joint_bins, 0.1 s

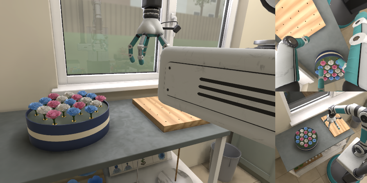R joints 8 11 121 0 47 -86, 488 -57 294, 0 0 -100, 19 98 0, 109, tips 0 -63 147, 113 -37 129, 37 50 146, -37 51 147, -113 -36 129. Torso joints 767. Base. Camera 8 370 347, 76 -59 -28, -61 -79 3

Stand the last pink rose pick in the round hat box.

128 128 128 128 128 128 177 128 128 128 128 128 128 128 128 128 128 128 128 128 128 128 128 128 128 128
